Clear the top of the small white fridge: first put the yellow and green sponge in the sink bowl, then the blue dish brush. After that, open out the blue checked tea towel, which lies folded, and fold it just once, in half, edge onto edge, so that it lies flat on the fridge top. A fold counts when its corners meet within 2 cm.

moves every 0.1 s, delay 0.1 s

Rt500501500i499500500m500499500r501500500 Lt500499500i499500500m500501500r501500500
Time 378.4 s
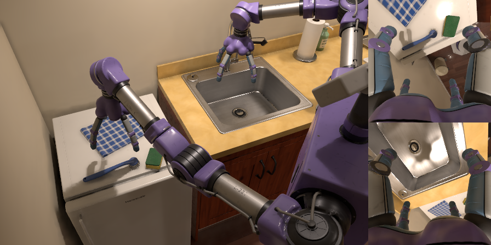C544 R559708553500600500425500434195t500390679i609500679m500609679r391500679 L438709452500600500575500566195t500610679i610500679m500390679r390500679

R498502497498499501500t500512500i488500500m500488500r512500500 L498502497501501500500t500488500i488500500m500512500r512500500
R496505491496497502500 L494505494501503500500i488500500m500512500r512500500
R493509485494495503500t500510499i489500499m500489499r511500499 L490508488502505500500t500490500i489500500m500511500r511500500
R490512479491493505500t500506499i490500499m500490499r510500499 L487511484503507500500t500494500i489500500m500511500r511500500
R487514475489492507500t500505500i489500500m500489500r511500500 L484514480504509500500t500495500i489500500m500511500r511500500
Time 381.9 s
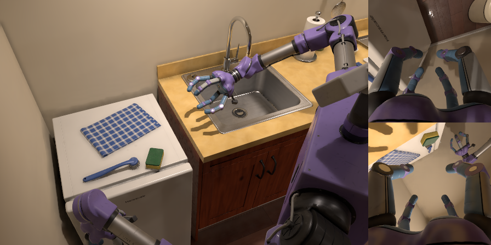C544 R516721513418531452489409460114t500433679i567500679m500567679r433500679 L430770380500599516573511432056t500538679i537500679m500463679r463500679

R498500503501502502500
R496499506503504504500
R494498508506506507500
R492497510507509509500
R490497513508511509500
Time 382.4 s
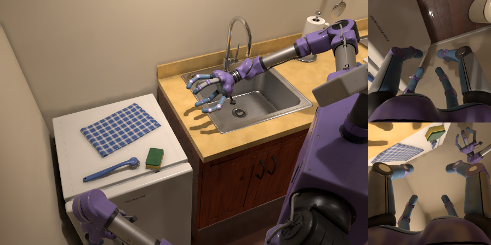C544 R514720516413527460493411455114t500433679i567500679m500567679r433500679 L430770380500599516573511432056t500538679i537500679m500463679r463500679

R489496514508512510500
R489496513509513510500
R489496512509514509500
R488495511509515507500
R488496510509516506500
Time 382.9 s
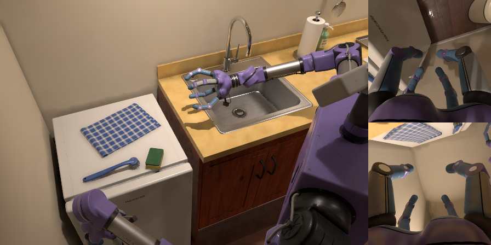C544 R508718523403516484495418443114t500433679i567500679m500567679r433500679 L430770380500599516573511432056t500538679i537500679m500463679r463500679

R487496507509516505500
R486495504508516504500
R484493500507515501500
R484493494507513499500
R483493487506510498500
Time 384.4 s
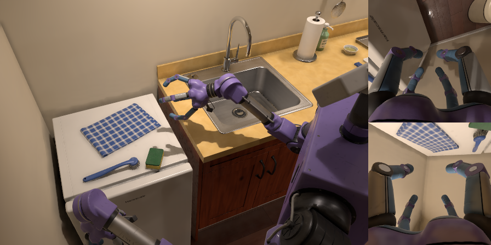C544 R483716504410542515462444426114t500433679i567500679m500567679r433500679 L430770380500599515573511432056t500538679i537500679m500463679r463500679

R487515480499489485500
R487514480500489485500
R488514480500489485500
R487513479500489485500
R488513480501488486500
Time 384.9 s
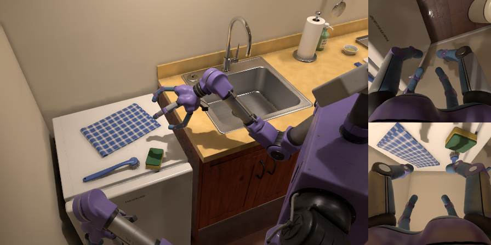C544 R476724492424565497464454419114t500433679i567500679m500567679r433500679 L430770380500599515573511432056t500538679i537500679m500463679r463500679

R488512480501488486500
R489512480501488486500
R489511480501488486500
R489512480502488486500
R490511479502488486500
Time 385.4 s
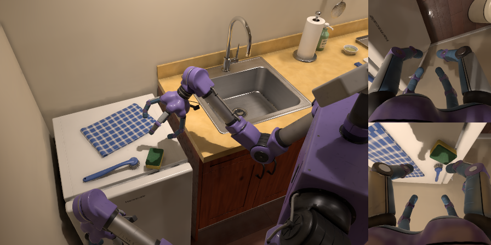C544 R471731480444581484473464411114t500433679i567500679m500567679r433500679 L430770380500599515573511432056t500538679i537500679m500463679r463500679

R490510479502488487500
R491508480502488488500
R492507482503488489500
R494505485503491491500
R496503489502493494500
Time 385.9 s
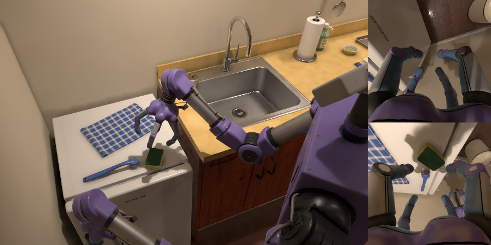C544 R467736470468592478487473405114t500433679i567500679m500567679r433500679 L430770380500599515573511432056t500538679i537500679m500463679r463500679

R498501494501496497500
R499500498
hold
hold
R500510500500500496500t500501500
R500520501500500493500t500508499i490500499m500490499r510500499
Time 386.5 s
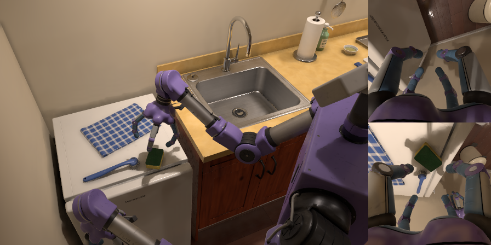C544 R466737468473594478490474404114t500433679i567500679m500567679r433500679 L430770380500599516573511432056t500538679i537500679m500463679r463500679

R499527501500499491500t500504500i496500500m500496500r504500500
R499530502500499490500t500509498i486500498m500486498r514500498
R499531502500499490500t500499500i502500500m500501500r499500500
R500529501500500492500
R500524500501500495500t500496501i506500501m500506501r494500501
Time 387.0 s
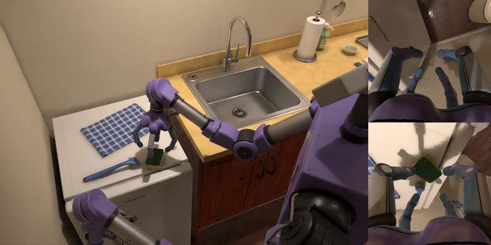C544 R467751468489597477487476404096t500441678i557500678m500557678r443500678 L430770380500599515573511432056t500538679i537500679m500463679r463500679

R500521500502500497500
R500518500502500498500
R500516500502500498500
R500515500
R500514500501500499500
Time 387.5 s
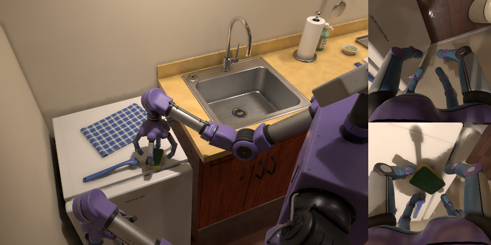C544 R467763468497598479486479403105t500438679i563500679m500562679r438500679 L430770380500599516573511432056t500538679i537500679m500463679r463500679

R500509500501500500500
hold
hold
Rt500499500
Rt500506500i494500500m500494500r506500500
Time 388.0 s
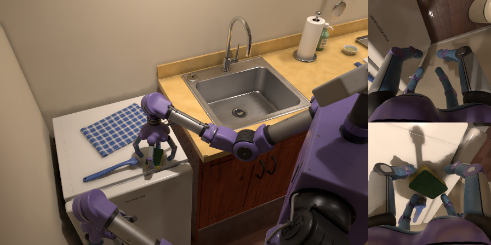C544 R467766468497598480486480403105t500438679i563500679m500562679r438500679 L430770380500599516573511432056t500538679i537500679m500463679r463500679

Rt500512500i488500500m500488500r512500500
R500501500t500512500i488500500m500488500r512500500
Rt500512500i488500500m500488500r512500500
R500501500t500512500i488500500m500488500r512500500
Rt500513500i488500500m500487500r512500500
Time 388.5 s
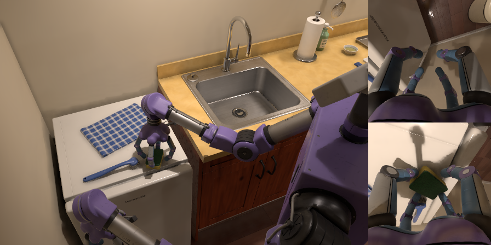C544 R467766468497598480486480403081t500450679i549500679m500551679r451500679 L430770380500599516573511432056t500538679i537500679m500463679r463500679

Rt500503499i488500500m500486499r512500500
Rt500506498i496500499m500493498r504500499
Rt500510497i493500497m500488496r508500497
R501501500t500515496i490500495m500485494r512500495
hold
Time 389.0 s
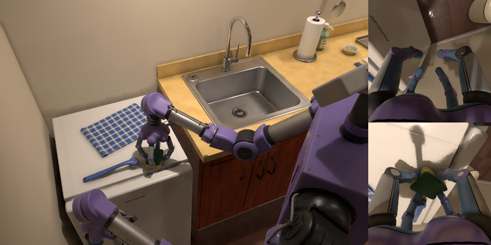C544 R467766468497598480486480403064t500459679i537500677m500543679r462500678 L430770380500599516573511432056t500538679i537500679m500463679r463500679

hold
Ri493500498
Rm500489497
R500495500
R500484500t500508497r507500497
R503476506500501502500i494500498
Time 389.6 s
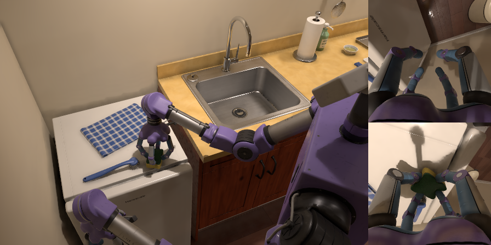C544 R467765468497598480486480403056t500462678i533500676m500538678r466500677 L430770380500599516573511432056t500538679i537500679m500463679r463500679

R508475518499502505500
R516479531498502507500r507500498
R522480540497503510500
R527481543497503511500
R531481543498503510500m500490497r507500497
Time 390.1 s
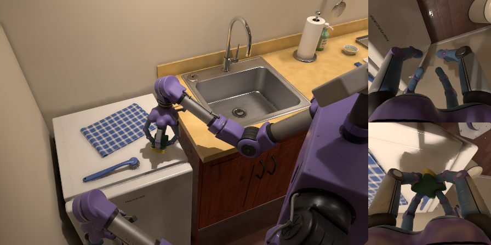C544 R474753482483596479485476404055t500463678i533500677m500538678r466500677 L430770380500599516573511432056t500538679i537500679m500463679r463500679

R533481541499503508500
R535481540499503507500i494500498
R536482539499502505500
R537483538500502503500
R538483537500502502500
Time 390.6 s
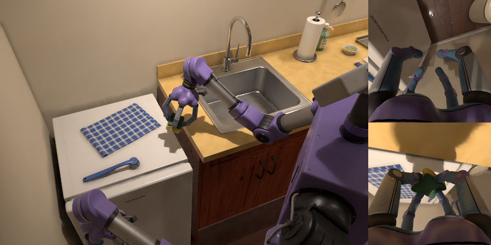C544 R494741506468593480483473405054t500463678i532500677m501537678r467501677 L430770380500599516573511432056t500538679i537500679m500463679r463500679

R539484536500502501500
R540485536501502499500
R540486535501503498500
R541487534501503497500
R542489534501503495500
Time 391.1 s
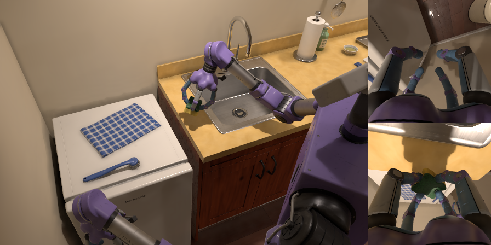C544 R513734523468593483478475406054t500463678i532500677m501537678r467501677 L430770380500599516573511432056t500538679i537500679m500463679r463500679

R543492534501503494500
R544496534501504493500
R544502533501506493500
R543509531500507492500
R541518527500507491500
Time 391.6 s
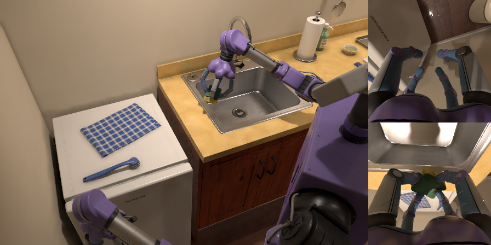C544 R537732540478597487468480407054t500463678i532500677m501537678r467501677 L430770380500599516573511432056t500538679i537500679m500463679r463500679

R537529523500507491500
R531540517499508493500
R524547511499508494500
R519550505499508495500
R513552499499508497500
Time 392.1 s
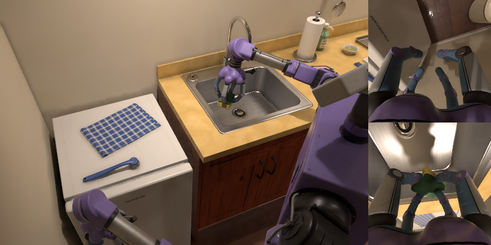C544 R554752550489599488453484413054t500463678i532500677m501537678r467501677 L430770380500599516573511432056t500538679i537500679m500463679r463500679

R510554496499508499500
R508554493499508500500
R506549493499507500500
R505541493499506500500
R504534494500505500500
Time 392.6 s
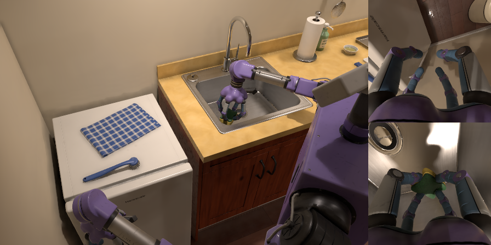C544 R559779547490598486441483421054t500463678i532500677m501537678r467501677 L430770380500599516573511432056t500538679i537500679m500463679r463500679

R504528494500504500500
R503524495500504501500
R503521496500504501500
R502515497
R501507498
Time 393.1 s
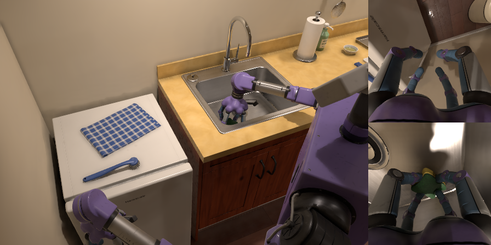C544 R561793545488598486435481426054t500463678i532500677m501537678r467501677 L430770380500599516573511432056t500538679i537500679m500463679r463500679

hold
Rr507499498
hold
R500500500t500504499i497500499m499494498r504499499
Rt500492501i510500501m499507500r490500501
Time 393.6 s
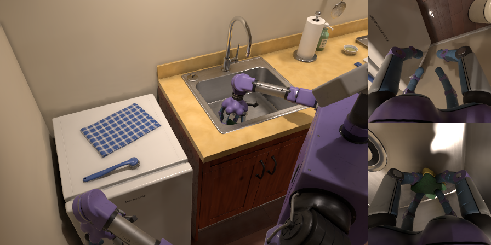C544 R561794544488598486435482426054t500463678i532500677m501537678r467500677 L430770380500599516573511432056t500538679i537500679m500463679r463500679

R500499500t500479501i525500502m500521501r476500502
Rt500477500i528500502m500523501r473500501
R500499500t500481499i522500501m500520500r478500500
R500499500t500491499i511500500r489500500
Rt500498500m500504500
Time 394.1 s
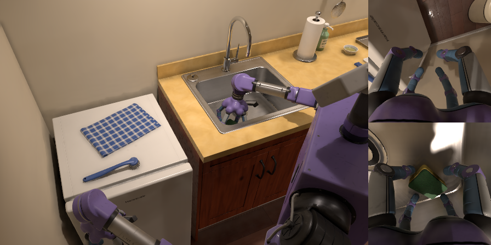C544 R561793544488598486435482426106t500436679i561500679m500562679r439500679 L430770380500599516573511432056t500538679i537500679m500463679r463500679

Rt500502500m500499500
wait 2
Rr501500500
R499494502
R498484505501498499500
R497471509502496499500
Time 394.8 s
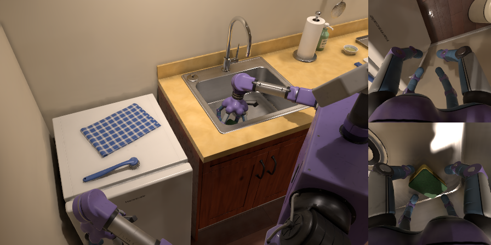C544 R561792545488598486435482426107t500437679i563500679m500563679r437500679 L430770380500599516573511432056t500538679i537500679m500463679r463500679

R497460513503494499500
R496452515504493498500
R494448514504492499500
R492447512504492499500
R490448510504492500500
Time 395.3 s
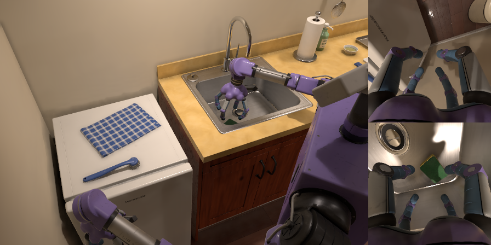C544 R559771551491599492443488418107t500437679i563500679m500563679r437500679 L430770380500599516573511432056t500538679i537500679m500463679r463500679

R483450505504493502500
R477452499503493504500
R469458493502494506500
R461466487502494507500
R456476482501495508500
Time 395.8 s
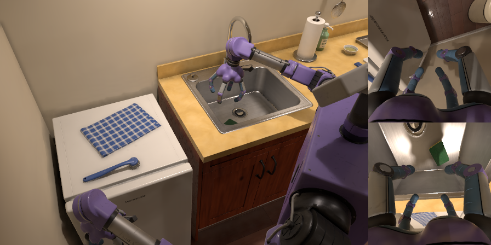C544 R546743552485599497456491411107t500437679i563500679m500563679r437500679 L430770380500599515573511432056t500538679i537500679m500463679r463500679

R453484479500496508500
R451491477499496508500
R450496475498496507500
R451500474498497506500
R452503473498499505500
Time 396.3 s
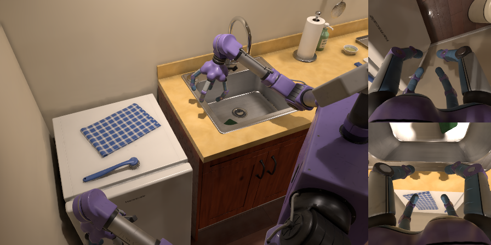C544 R523736542473596494465485408107t500437679i563500679m500563679r437500679 L430770380500599515573511432056t500538679i537500679m500463679r463500679

R452504472498499504500
R452504472498499502500
R453504471498499501500
R454505470
R455505468499500500500
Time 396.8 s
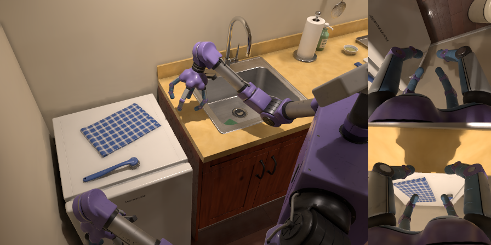C544 R497738527468594489468478408107t500437679i563500679m500563679r437500679 L430770380500599515573511432056t500538679i537500679m500463679r463500679

R456505467498500499500
R457504466498500498500
R457503465499500498500
R458503464500500497500
R460503463500500496500
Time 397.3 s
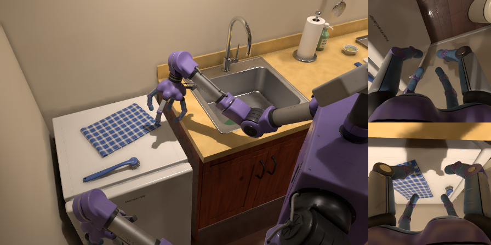C544 R471740507472595485468476408107t500437679i563500679m500563679r437500679 L430770380500599515573511432056t500538679i537500679m500463679r463500679

R461502461500501496500
R461501460501501496500
R462501459502501495500
R464501458502501495500
R466500457503501496500
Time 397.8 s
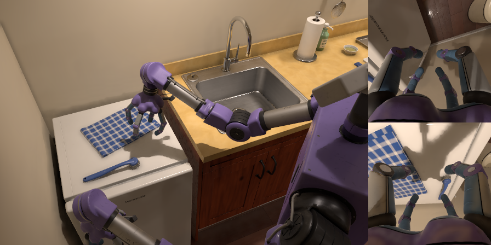C544 R451741486481597486465480408107t500437679i563500679m500563679r437500679 L430770380500599515573511432056t500538679i537500679m500463679r463500679

R468500456503501496500
R470499455504501497500
R473499456504501498500
R478499463504500499500
R484500472504500499500
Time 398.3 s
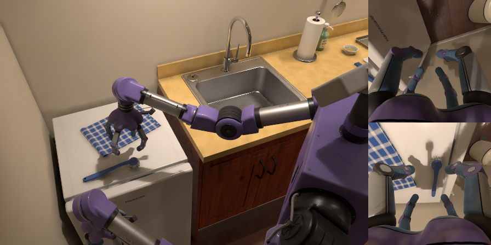C544 R436741464488599492463488408107t500437679i563500679m500563679r437500679 L430770380500599515573511432056t500538679i537500679m500463679r463500679

R491500484
R496500493
hold
hold
hold
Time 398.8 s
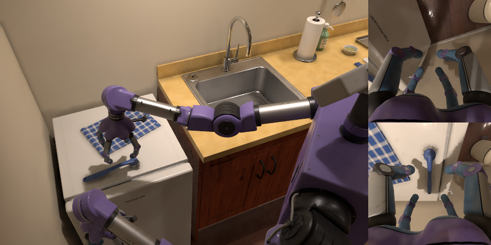C544 R432741456489599495463492407107t500437679i563500679m500563679r437500679 L430770380500599516573511432056t500538679i537500679m500463679r463500679

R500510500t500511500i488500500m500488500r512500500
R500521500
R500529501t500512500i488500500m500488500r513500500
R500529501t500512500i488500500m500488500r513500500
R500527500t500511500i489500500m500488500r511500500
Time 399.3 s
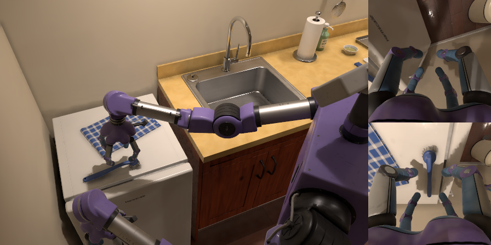C544 R432748456489599495463491407085t500448679i552500679m500552679r449500679 L430770380500599516573511432056t500538679i537500679m500463679r463500679

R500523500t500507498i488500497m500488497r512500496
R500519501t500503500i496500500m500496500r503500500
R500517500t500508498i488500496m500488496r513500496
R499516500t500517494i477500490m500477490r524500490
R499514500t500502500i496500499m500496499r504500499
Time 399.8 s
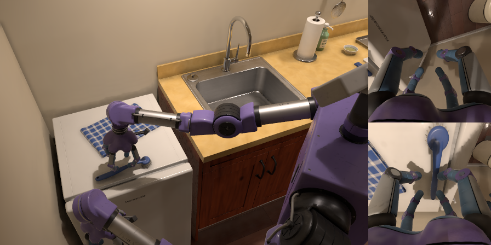C544 R432760456489599495463491408059t500460678i539500678m500539678r462500678 L430770380500599516573511432056t500538679i537500679m500463679r463500679

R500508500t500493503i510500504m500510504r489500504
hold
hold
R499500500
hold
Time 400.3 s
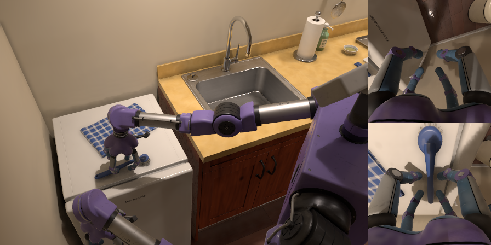C544 R432764456489599495463491408060t500460679i540500678m500540678r461500678 L430770380500599516573511432056t500538679i537500679m500463679r463500679

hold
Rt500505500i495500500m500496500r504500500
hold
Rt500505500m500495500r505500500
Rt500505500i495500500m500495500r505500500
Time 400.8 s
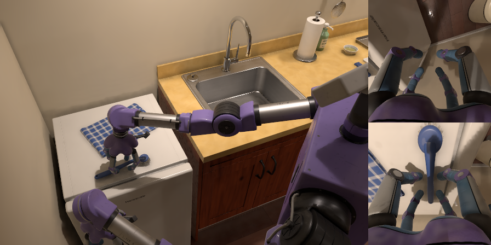C544 R432764456489599495463491408056t500463679i538500679m500538679r462500679 L430770380500599516573511432056t500538679i537500679m500463679r463500679

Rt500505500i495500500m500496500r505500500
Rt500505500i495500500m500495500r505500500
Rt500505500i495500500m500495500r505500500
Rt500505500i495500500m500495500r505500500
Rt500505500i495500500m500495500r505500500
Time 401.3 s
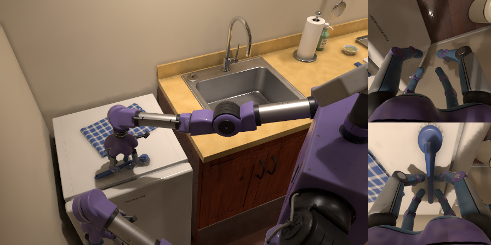C544 R432764456489599495463491408042t500470679i531500679m500532679r469500679 L430770380500599516573511432056t500538679i537500679m500463679r463500679

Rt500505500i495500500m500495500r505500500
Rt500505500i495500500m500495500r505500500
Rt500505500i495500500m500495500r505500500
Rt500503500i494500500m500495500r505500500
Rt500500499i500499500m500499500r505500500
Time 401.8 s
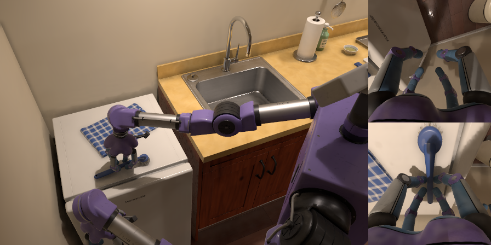C544 R432764456489599495463491408028t500478679i525501679m500525679r476500679 L430770380500599516573511432056t500538679i537500679m500463679r463500679

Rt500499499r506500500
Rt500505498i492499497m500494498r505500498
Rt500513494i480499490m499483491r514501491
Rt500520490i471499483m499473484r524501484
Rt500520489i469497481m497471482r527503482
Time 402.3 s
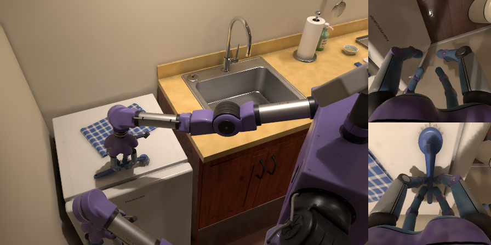C544 R432764456489599495463491408022t500480678i523502679m502522679r481498679 L430770380500599516573511432056t500538679i537500679m500463679r463500679

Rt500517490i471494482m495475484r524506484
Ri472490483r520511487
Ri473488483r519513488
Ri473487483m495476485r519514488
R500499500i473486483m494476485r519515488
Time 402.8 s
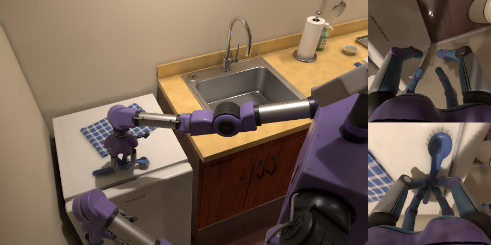C544 R431764456489599495463491408015t500484677i519507678m503518677r487493675 L430770380500599516573511432056t500538679i537500679m500463679r463500679

R500491500i473485482r519516487
R501482500t501516490i473484482r519518487
R501477500
R500477499t501516490i473482482r519520487
R500479500
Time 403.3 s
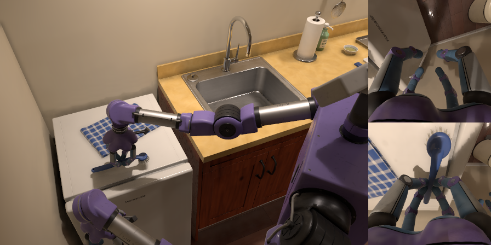C544 R432757456488599495463491408015t500484677i519507678m504518677r486493676 L430770380500599516573511432056t500538679i537500679m500463679r463500679

R500481500t501516490i473481482m492475484r519521487
R500489500
R500496500t501516490i473480481m491475484
Rt501516490
Rt501516490
R501499501t501516490m490475484
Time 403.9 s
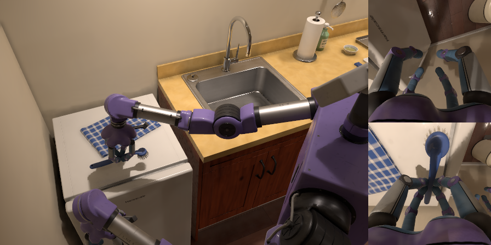C544 R431751456489599495463491408015t500483677i519506678m504518677r486493676 L430770380500599516573511432056t500538679i537500679m500463679r463500679

R505497509500502500500t502516490
R511494519499505500500t502516490
R518492530499507500500t502516491m489475484
R524489536499508500500t502516491
R529488540500508500500t502516490
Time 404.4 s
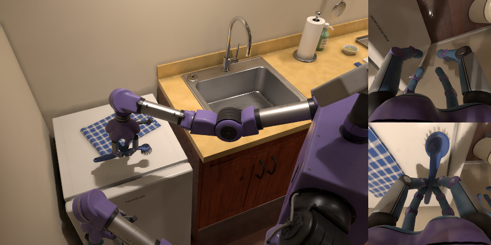C544 R436748464488599495457490410015t500483677i519506678m504518677r486493676 L430770380500599516573511432056t500538679i537500679m500463679r463500679

R531488541500508501500t502516490m488475484
R533488541501509502500t502516490
R534488541501509502500t502516490
R535489539502508502500t502516490
R536490539502508502500t502516490m487475484
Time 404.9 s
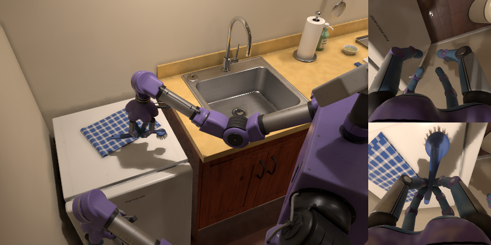C544 R452742485483599498444489418015t500483677i519506678m504518677r486493676 L430770380500599516573511432056t500538679i537500679m500463679r463500679

R537491538503508502500t502516490
R537491537503508503500t503516490
R538492536503508503500t503516489
R539492536504508502500t503516489m486475483
R539492536504508502500t503516489
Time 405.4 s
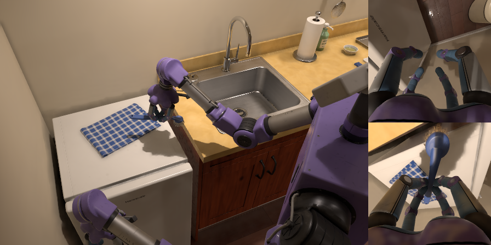C544 R472737505477597506433489426015t500483677i519506678m504518677r486493676 L430770380500599516573511432056t500538679i537500679m500463679r463500679

R540493535504508502500t503516490
R541494535505507501500t503516490
R541494533505507501500t503516490m485475483
R541494533505508500500t503516490
R541496533505508500500t503516490
